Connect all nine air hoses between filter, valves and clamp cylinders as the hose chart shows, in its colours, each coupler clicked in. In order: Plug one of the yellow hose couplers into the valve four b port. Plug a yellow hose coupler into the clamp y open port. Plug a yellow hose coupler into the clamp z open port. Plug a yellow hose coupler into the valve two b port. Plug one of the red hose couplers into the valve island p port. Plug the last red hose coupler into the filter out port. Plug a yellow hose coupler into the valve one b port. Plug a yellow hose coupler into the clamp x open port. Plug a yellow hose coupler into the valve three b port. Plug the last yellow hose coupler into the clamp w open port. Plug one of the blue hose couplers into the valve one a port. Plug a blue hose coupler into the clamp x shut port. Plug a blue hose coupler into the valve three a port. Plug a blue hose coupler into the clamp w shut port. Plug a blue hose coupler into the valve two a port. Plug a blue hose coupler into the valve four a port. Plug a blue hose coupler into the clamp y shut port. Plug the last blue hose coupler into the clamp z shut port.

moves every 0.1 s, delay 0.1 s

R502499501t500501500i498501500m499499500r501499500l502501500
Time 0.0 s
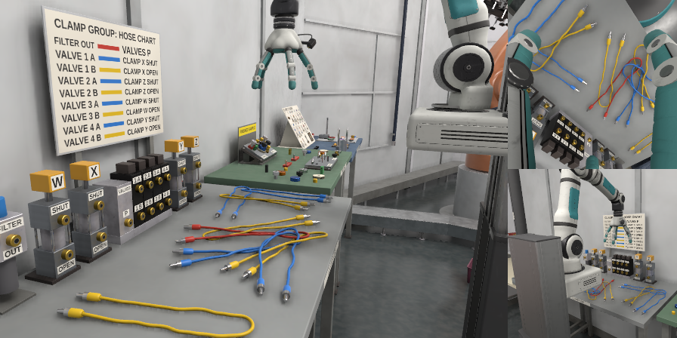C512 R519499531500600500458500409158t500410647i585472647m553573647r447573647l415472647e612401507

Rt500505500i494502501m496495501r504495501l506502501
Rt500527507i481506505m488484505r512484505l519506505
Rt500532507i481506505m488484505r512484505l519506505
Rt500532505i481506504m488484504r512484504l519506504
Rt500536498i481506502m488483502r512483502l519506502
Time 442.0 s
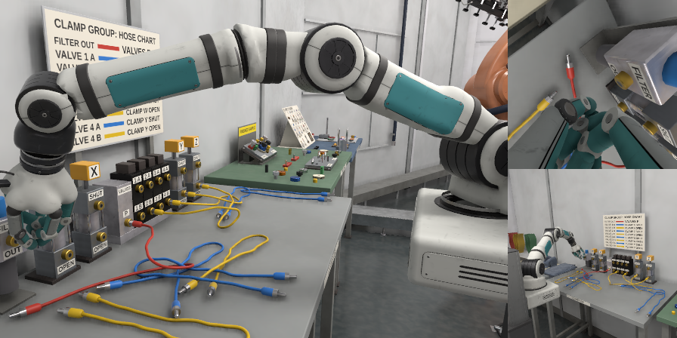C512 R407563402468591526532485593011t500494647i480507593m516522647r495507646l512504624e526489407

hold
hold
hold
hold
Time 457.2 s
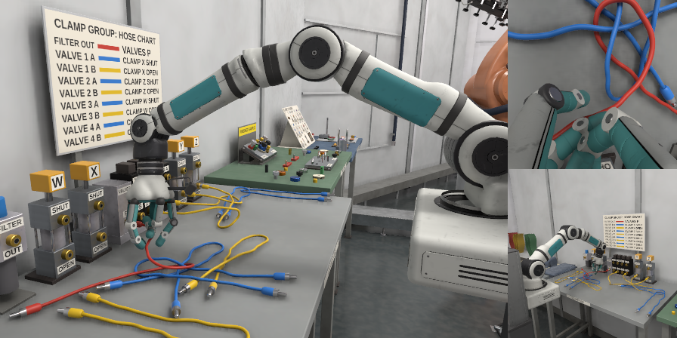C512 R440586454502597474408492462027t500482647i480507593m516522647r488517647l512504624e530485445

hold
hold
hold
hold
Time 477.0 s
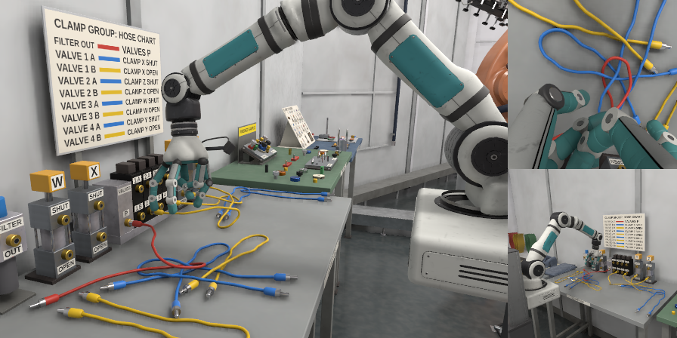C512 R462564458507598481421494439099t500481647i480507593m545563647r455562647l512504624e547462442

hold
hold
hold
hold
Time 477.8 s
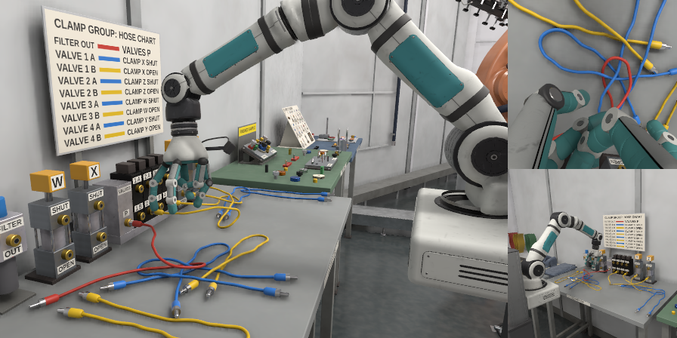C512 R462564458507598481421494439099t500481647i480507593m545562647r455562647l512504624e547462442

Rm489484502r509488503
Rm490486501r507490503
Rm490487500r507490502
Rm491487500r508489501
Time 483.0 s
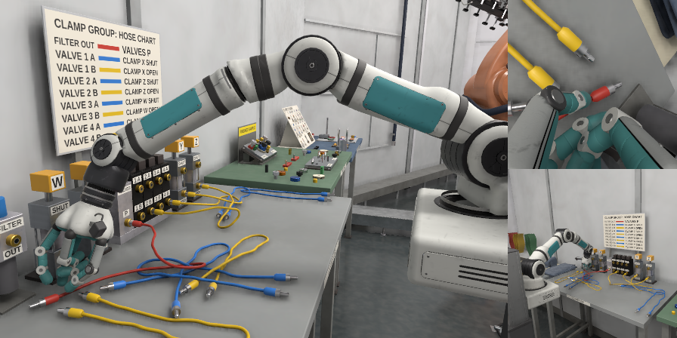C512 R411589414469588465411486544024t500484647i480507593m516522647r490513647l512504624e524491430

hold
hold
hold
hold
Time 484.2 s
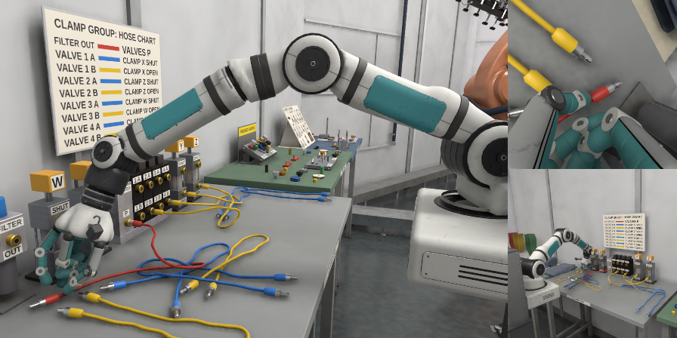C512 R410590414465588468416485552024t500484647i480507593m516522647r490513647l512504624e524490428

R501504500500505500500
R501503501
R501503500
R501502500
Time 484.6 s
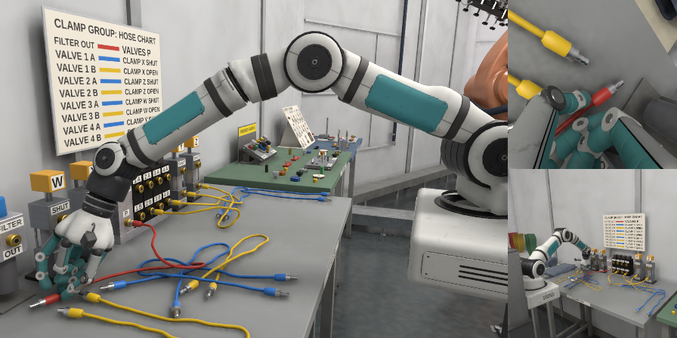C512 R410592413463588471419485557024t500484647i480507593m516522647r490513647l512504624e524490428

R502501501
R502500501t500501500
Rt500501499
Rt500502498
hold
Rt500499500
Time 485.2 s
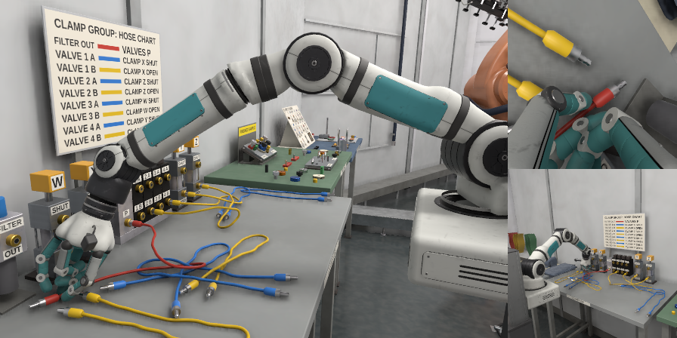C512 R410593414463588471419485557022t500486645i480507593m516522647r491513646l512504624e524490428

R501500500t500498502r499501500
R500500499
Rr498501501
R501500500r498501501
Rt500499500r497501502
Rt500500498
Rt500509498r504493499
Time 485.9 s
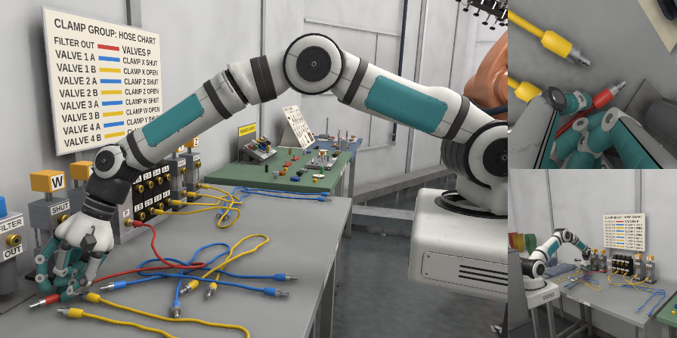C512 R410593413463588471419485557022t500485645i480507593m516522647r491513646l512504624e524490428

Rt500511499r504493499
Rt500507501r504492499
Rr504492499
Rr503491498
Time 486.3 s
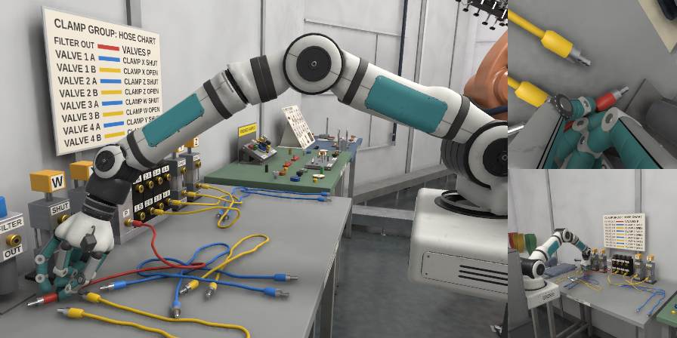C512 R410593413463588471419485557014t500492647i480507593m516522647r494509648l512504624e524490428

Rr504490496
hold
Rt500505497
Rt500508494
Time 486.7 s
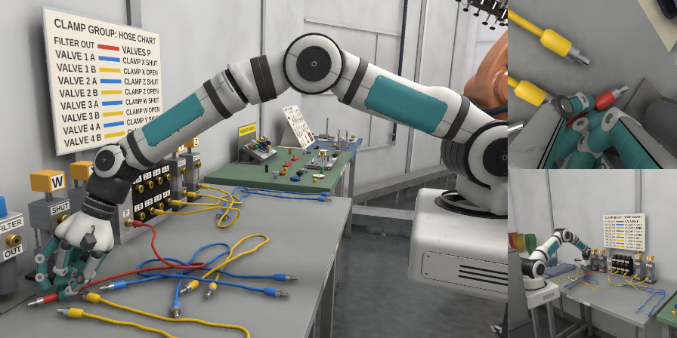C512 R410593413463588471419485557014t500490648i480507593m516522647r494507648l512504624e524490428

hold
hold
Rt500507496
Rt500506497
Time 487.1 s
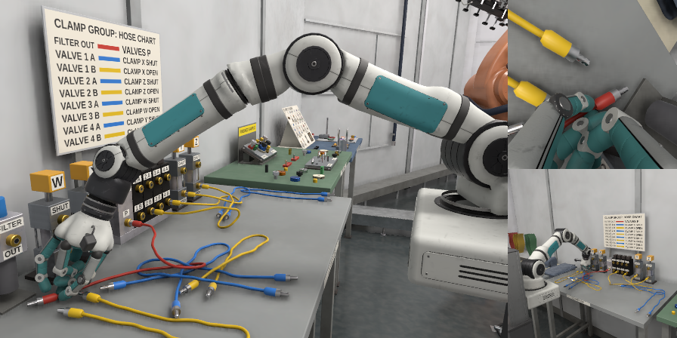C512 R410593413463588471419485557014t500490647i480507593m516522647r495506647l512504624e524490428

hold
Rt500505498
R502499500
R502497500
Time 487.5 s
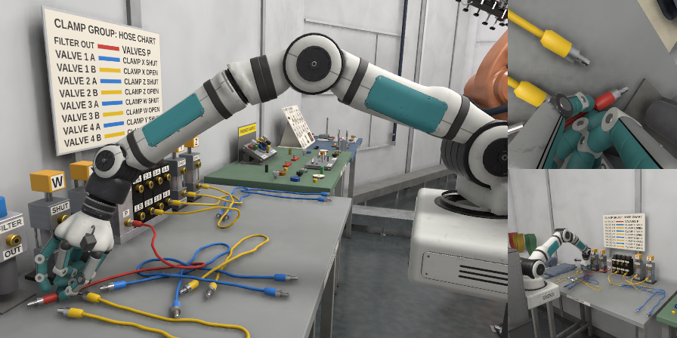C512 R410593413463588471419485557014t500490647i480507593m516522647r495507648l512504624e524490428

R502495499t500505497
R502492499r504492496
R502490499
R502490498
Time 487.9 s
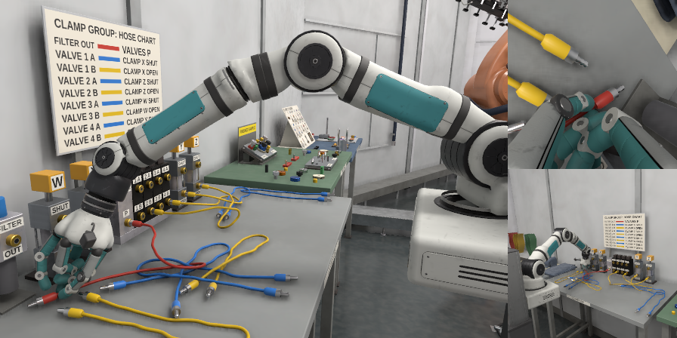C512 R410591413463588471419485557014t500489648i480507593m516522647r494506648l512504624e525489427

R502492498
R502494498
hold
hold
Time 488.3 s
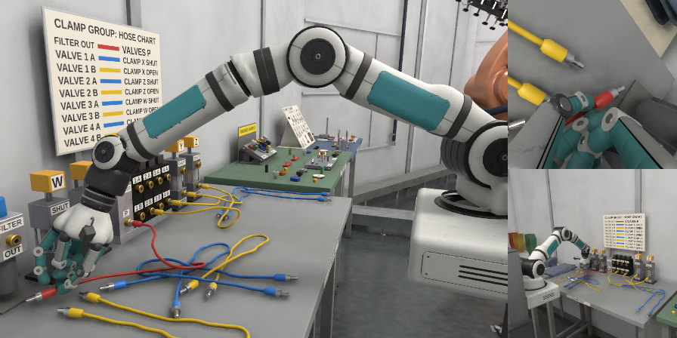C512 R410588412463588471419485557014t500489648i480507593m516522647r494506648l512504624e525487427

hold
R502498499500499500500
R502498497500498500500
R501498494500497501500
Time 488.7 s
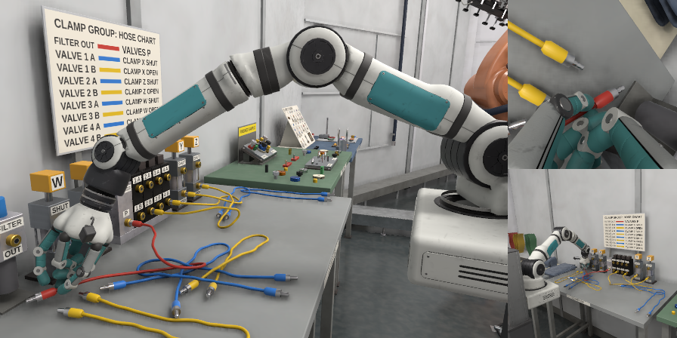C512 R411588411464588470418485556014t500489648i480507593m516522647r494506648l512504624e525487427

R501498491499496501500
R501498488499494501500
R501497486499493501500
R502497485499493501500
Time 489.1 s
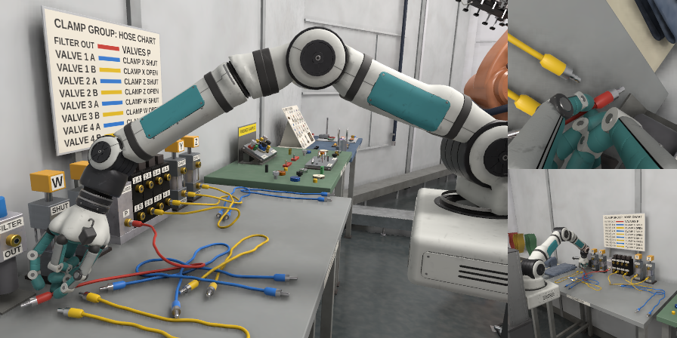C512 R411588406465588466414485549014t500489648i480507593m516522647r494506648l512504624e525489426

R502496486499493501500
R502497487499493500500
R503497486499493500500
R504498486499493501500
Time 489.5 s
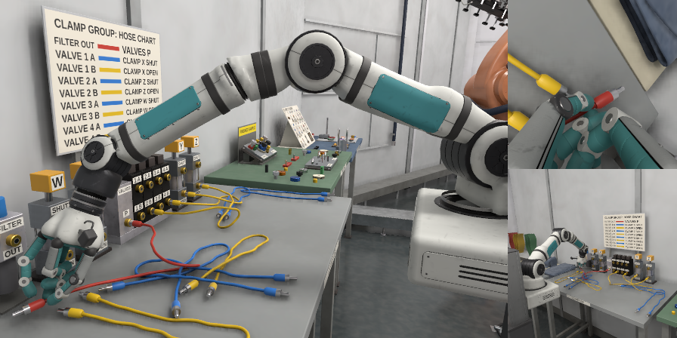C512 R411587399469587462409485540014t500489648i480507593m516522647r494506648l512504624e524490424

R506498486499493501500
R507499487500492500500
R508499488500492500500
R509499488500492500500
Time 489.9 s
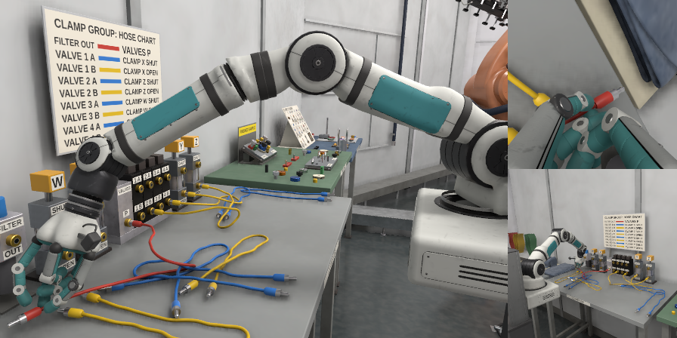C512 R414587393473587458406485529014t500489648i480507593m516522647r494506648l512504624e524490422

R508498488500492500500
R508499487500492500500
R508499487499492500500
R508499488499492500500
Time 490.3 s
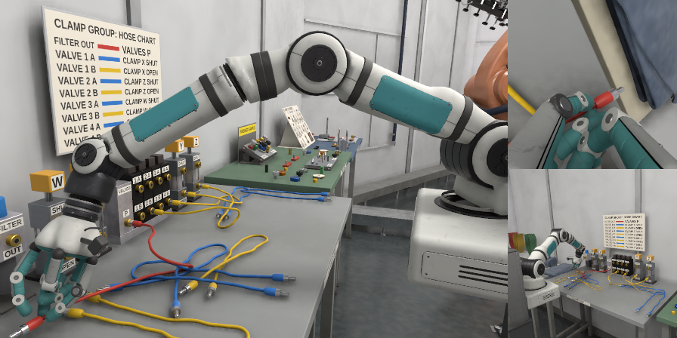C512 R417587387478587455403485517014t500489648i480507593m516522647r494506648l512504624e524491420

R509499489500492500500
R510498489500493500500
R511498489500493500500
R511499489500494500500
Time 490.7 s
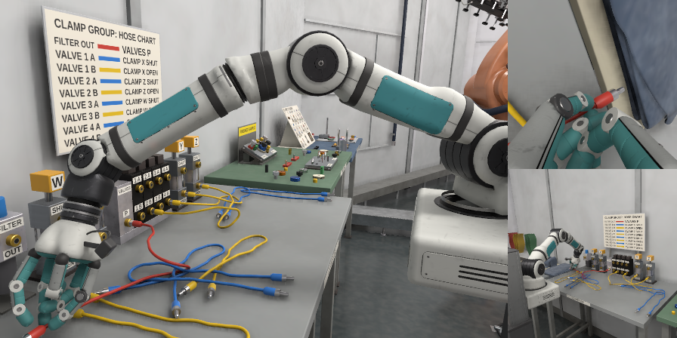C512 R421587382484587453401485506014t500489648i480507593m516522647r494506648l512504624e524490418

R511499490500494500500
R512498491500494500500
R512498491500495500500
R512499490500495500500
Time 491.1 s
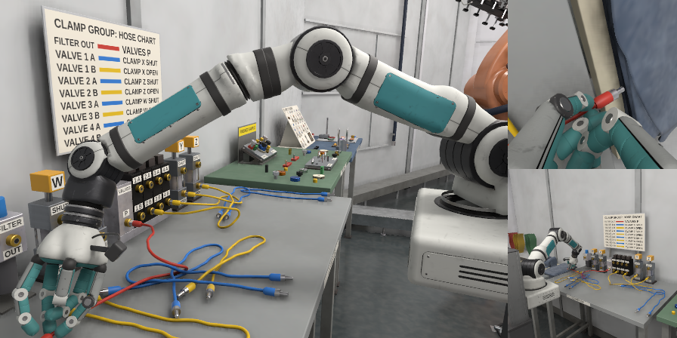C512 R425587378487587452401485498014t500489648i480507593m516522647r494505648l512504624e525489417

R512499490499494500500
R511499491499494500500
R509499494500496500500
R507498496500497500500
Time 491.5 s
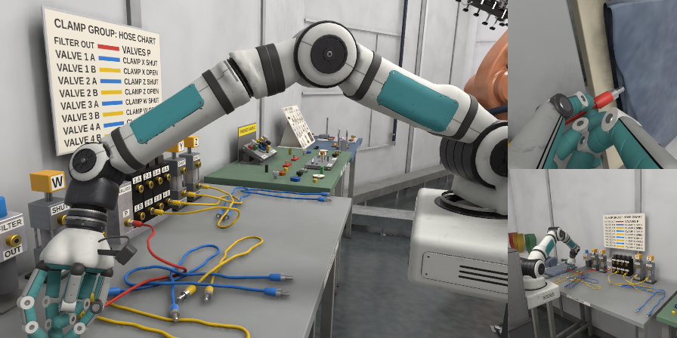C512 R430588374492587451402485490014t500489648i480507593m516522647r494505648l512504624e526487415

R505498497
hold
hold
hold
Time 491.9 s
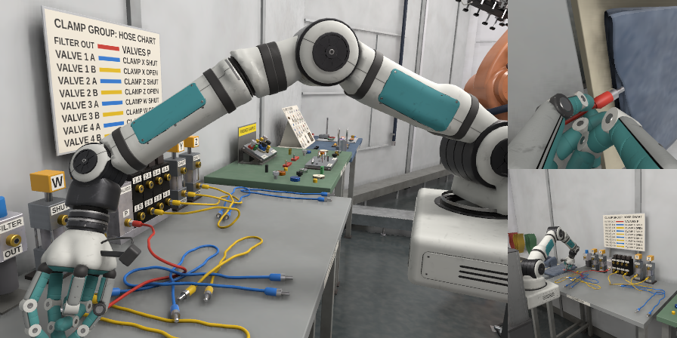C512 R431587373492587450402485489014t500489648i480507593m516522647r494505648l512504624e526487415

hold
R502498499500499500500
R504498498
R506498495500498500500
R507498493500496500500
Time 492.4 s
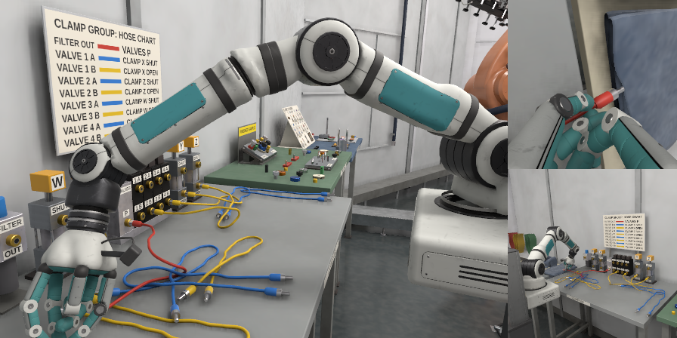C512 R432587372493587450402485487014t500489648i480507593m516522647r494505648l512504624e526486414

R508498493500496500500
R509498493500496500500
R509498492500496501500
R509498492500496500500
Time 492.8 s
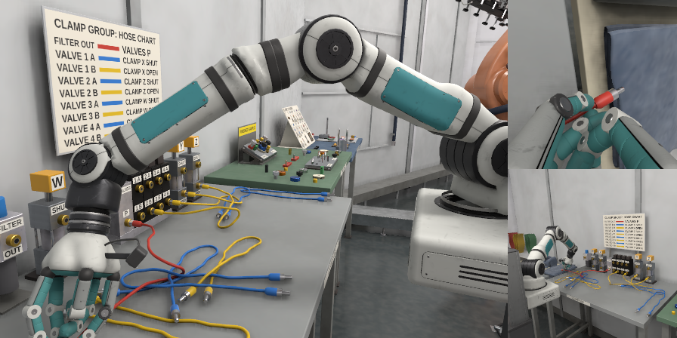C512 R435587368496587450403484480014t500489648i480507593m516522647r494505648l512504624e527485413

R509498492500496500500
R509498493500495500500
R508498493500496500500
R507498493500497500500
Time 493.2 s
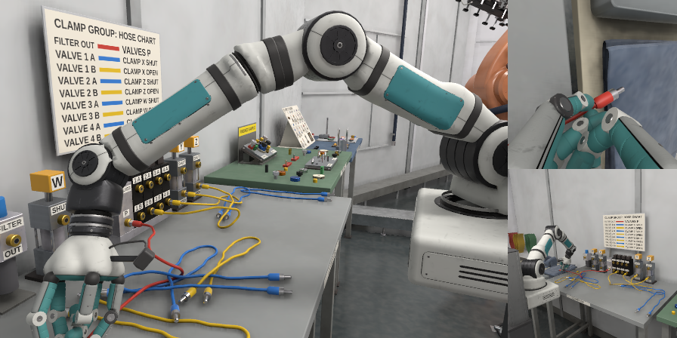C512 R438587365500587450405485474014t500489648i480507593m516522647r494505648l512504624e528484411

R506498495500497500500
R504498497
R503498499499499500500
hold
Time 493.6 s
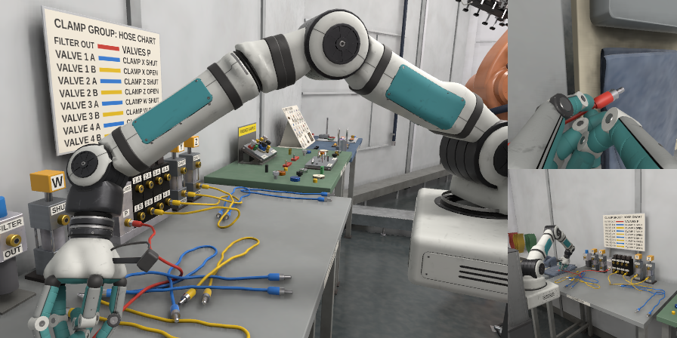C512 R440587363501587450405485472014t500489648i480507593m516522647r494505648l512504624e528484410

hold
hold
hold
R500498502500502500500
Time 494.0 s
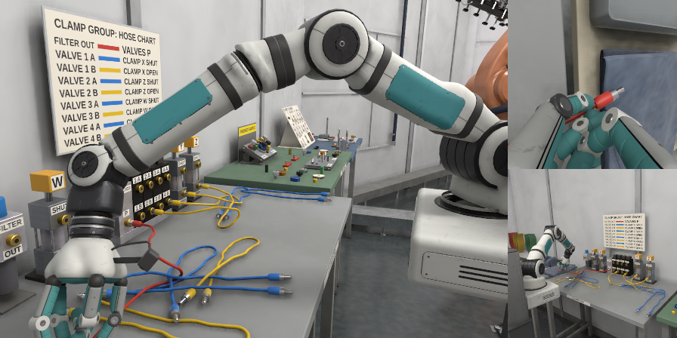C512 R440586363501586450405485471014t500489648i480507593m516522647r494505648l512504624e528484411

R499498503500503500500
R498497505500506501500
R497495507500509501500
R496494510500512500500
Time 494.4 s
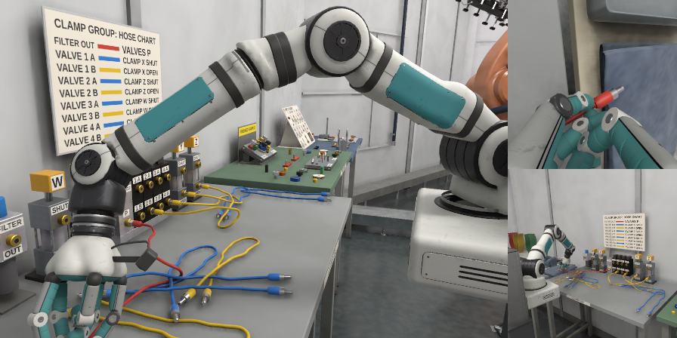C512 R438586365496587450403484480014t500489648i480507593m516522647r494505648l512504624e529482411

R494495511500513500500
R494494511500513500500
R494493511500514500500
R494493511500514500500
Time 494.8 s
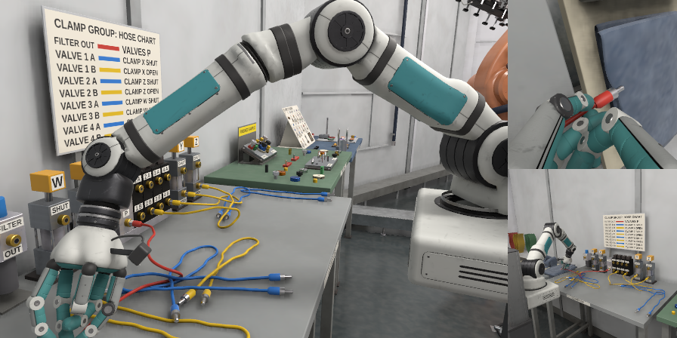C512 R435584370486587452401485501014t500489648i480507593m516522647r494505648l512504624e531478413

R494493511500514500500
R495494511500514500500
R495492510501514501500
R496492510501514500500
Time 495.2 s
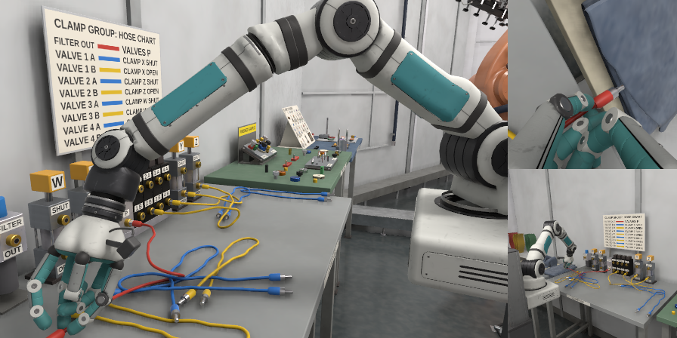C512 R431581374476587456404485522014t500489648i480507593m516522647r494506648l512504624e534475414

R496492509500514500500
R495493509500514500500
R495492508500514500500
R496491508501514500500
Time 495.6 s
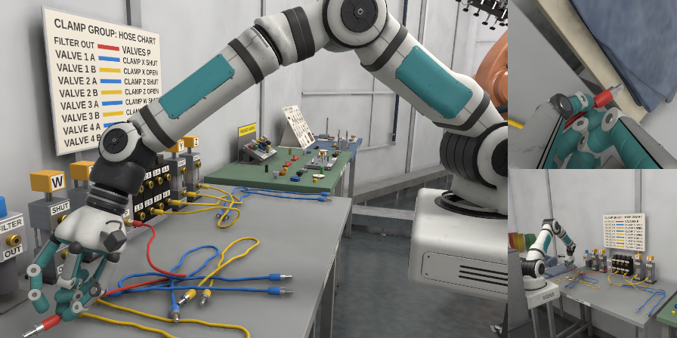C512 R429578378468587462410485542014t500489648i480507593m516522647r494506648l512504624e536472415

R496491509501514500500
R496492509500514500500
R496492509500514500500
R496491508501514500500
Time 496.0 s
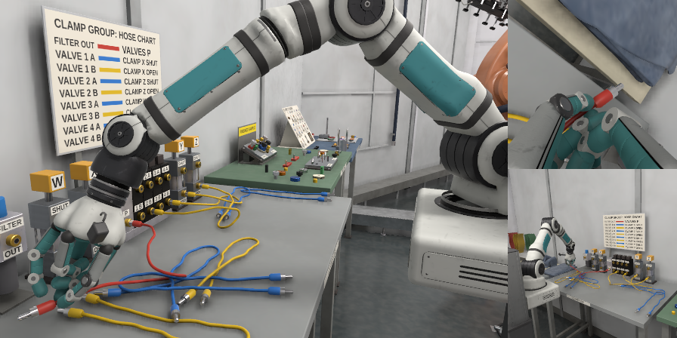C512 R426575382461587470421485560014t500489648i480507593m516522647r494506648l512504624e538469414

R496492508501514500500
R496492508500514500500
R495492508500514500500
R496492508500514500500
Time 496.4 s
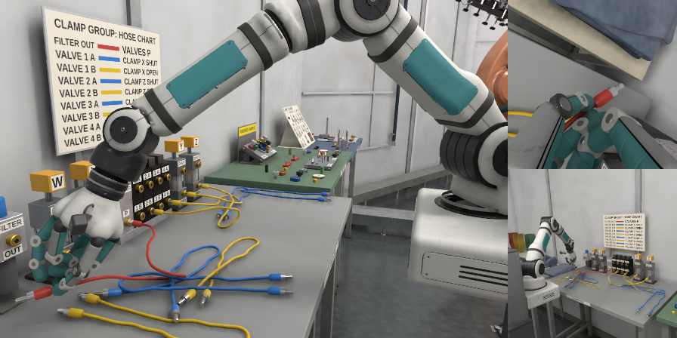C512 R423572386456587480436485575014t500489648i480507593m516522647r494506648l512504624e539468414

R497492507501514500500
R498493507501514500500
R498494507500514501500
R498494507500514501500
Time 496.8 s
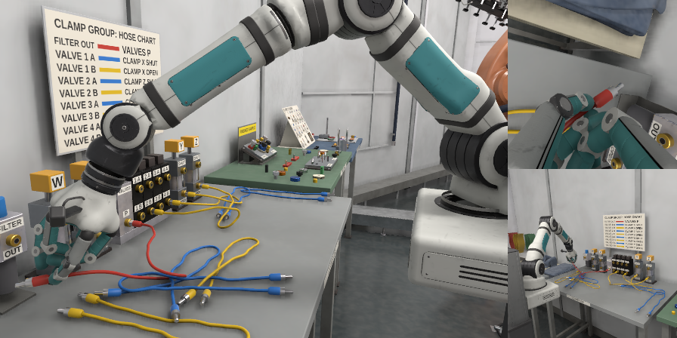C512 R421570389453587490453485587014t500489648i480507593m516522647r494506648l512504624e540467412

R498494507500514500500
R498494506500515500500
R498494506500515500500
R498494506500514500500
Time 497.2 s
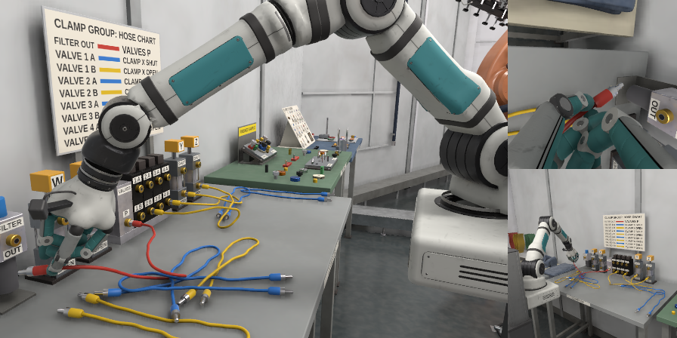C512 R420568392452587500473485595014t500489648i480507593m516522647r495506648l512504624e540468411

R499494507500514500500
R498494507500514500500
R498494506500514500500
R498494506501514501500
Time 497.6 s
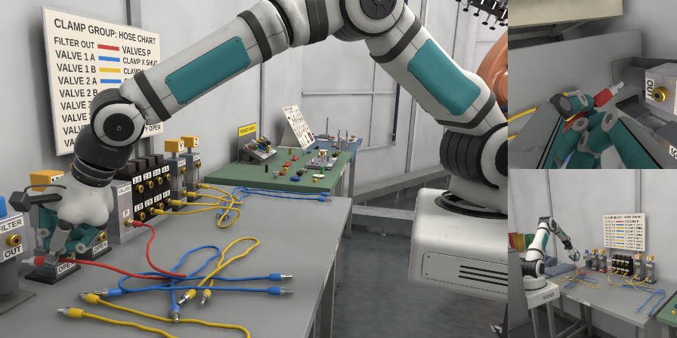C512 R418566395453588510494485599014t500489648i480507593m516522647r495506648l512504624e539469410

R499495506501514500500
R498494506500514500500
R498494507500514500500
R497495506500512500500
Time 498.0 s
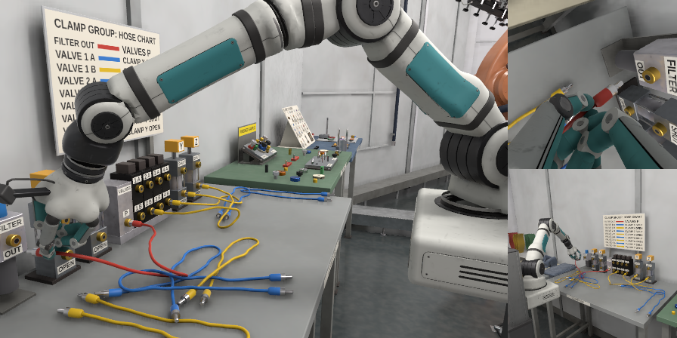C512 R417564398456588521515485598014t500489648i480507593m516522647r495506648l512504624e537472408

R496497505500510500500
R495498505500507501500
R495500505500504501500
R495501504500502500500
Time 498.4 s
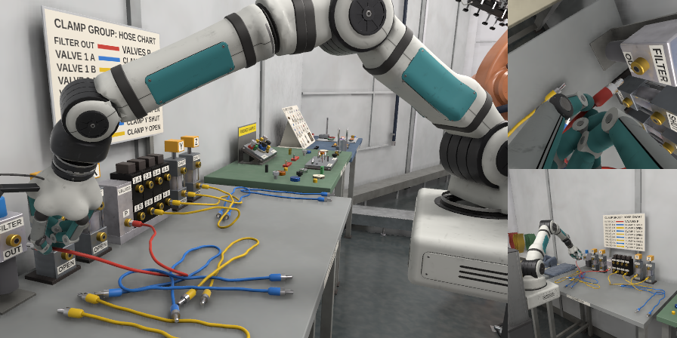C512 R415563400458587525526485595014t500489648i480507593m516522647r495506648l512504624e535474407

R494501503
R496501502
R498500501
hold
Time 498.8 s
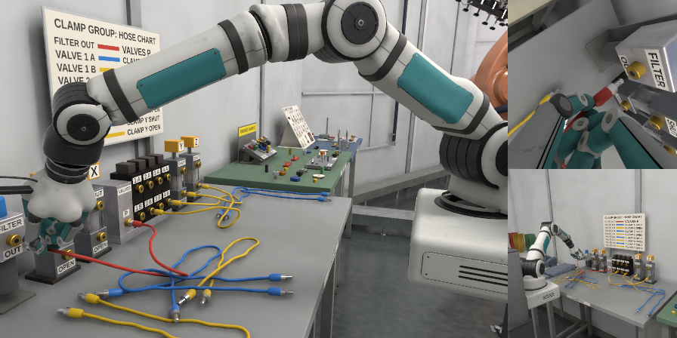C512 R412565401459587525527485595014t500489648i480507593m516522647r494506648l512504624e533477408

hold
hold
hold
hold
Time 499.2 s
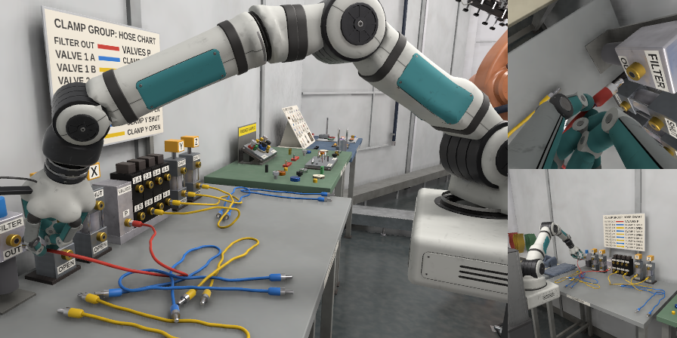C512 R412565401459587525527485595014t500489648i480507593m516522647r494506648l512504624e533478408

R501497501500499500500
R500496502500498500500
R499495502500498501500
R498495501500497501500
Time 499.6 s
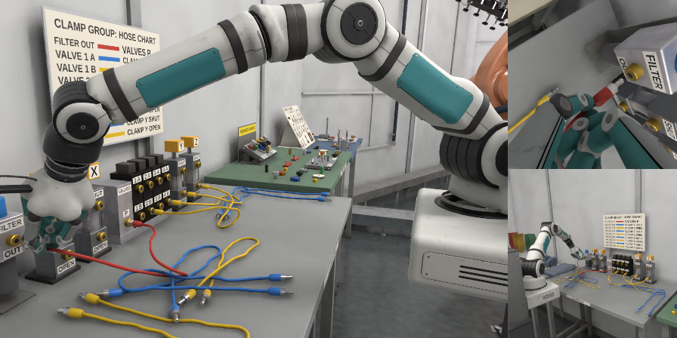C512 R412564402458587525525485596014t500489648i480507593m516522647r494506648l512504624e533477408

R498496501
R499497501
R500498501
hold
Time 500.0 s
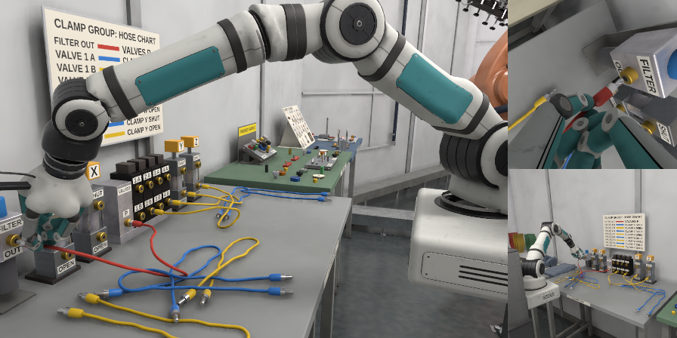C512 R410563402457587524523485596015t500489648i480507593m516522647r494506648l512504624e533478408

hold
hold
R501499501
R501499502
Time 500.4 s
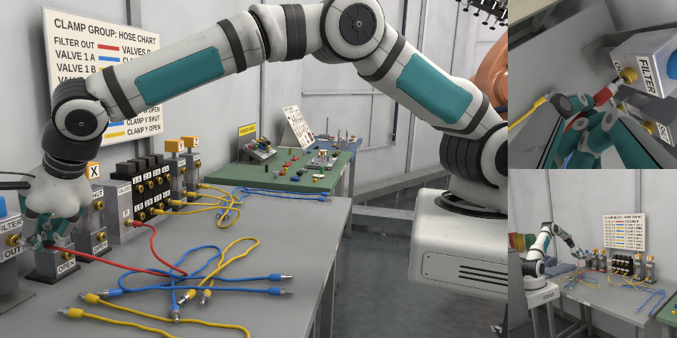C512 R410563402457587524523485596015t500489648i480507593m516522647r494506648l512504624e533478408

R500499502
R499498502
R499498502
R499499502
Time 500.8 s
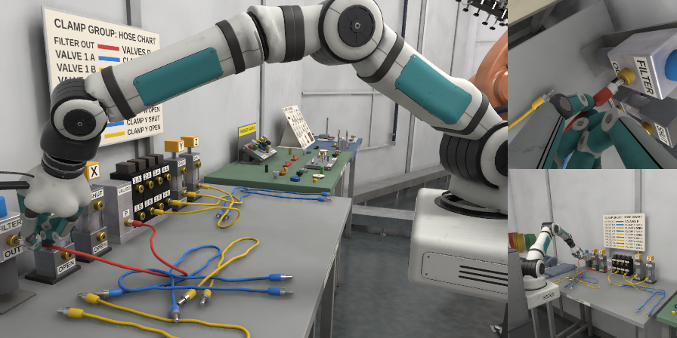C512 R409563403457587524523485596015t500489648i480507593m516522647r494506648l512504624e532478409

hold
R500498501
hold
hold
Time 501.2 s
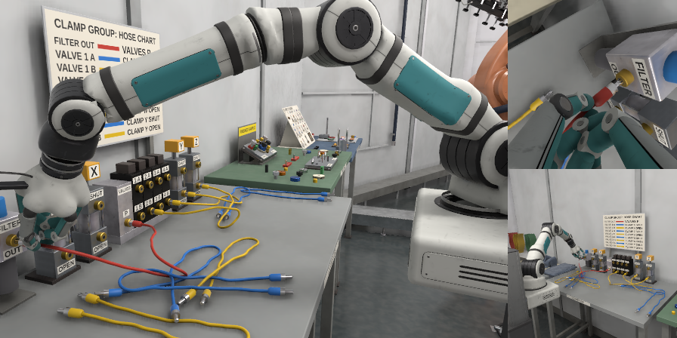C512 R409563403457587524523485596015t500489648i480507593m516522647r494506648l512504624e532479409

hold
R500498501
R499498501
R499499501
R498499502
R498498502
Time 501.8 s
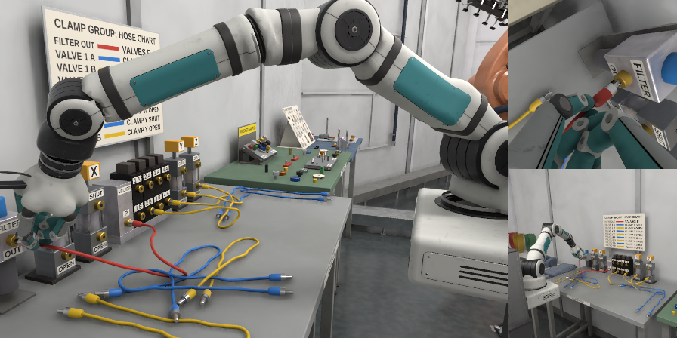C512 R408563403457587524523485596015t500489648i480507593m516522647r494506648l512504624e531480409

R498498502
R498499502
R498499502
R499499502
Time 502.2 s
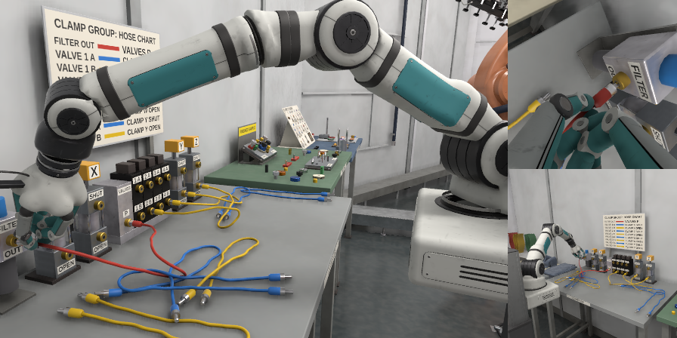C512 R407563403457587524523485596014t500489648i480507593m516522647r494506648l512504624e530481409

hold
hold
hold
hold
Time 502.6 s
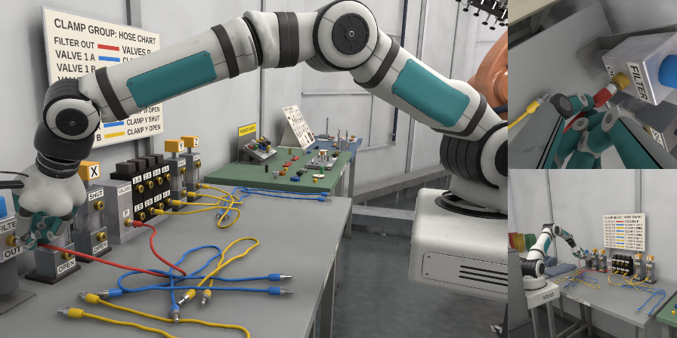C512 R407563403457587524523485596014t500489648i480507593m516522647r494506648l512504624e530481409

hold
hold
hold
hold
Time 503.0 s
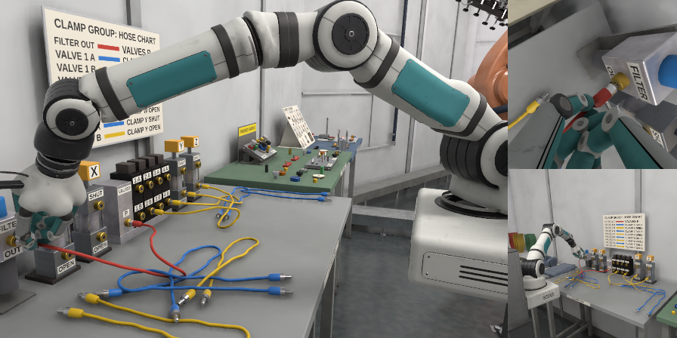C512 R407563403457587524523485596014t500489648i480507593m516522647r494506648l512504624e530481409

hold
hold
hold
hold
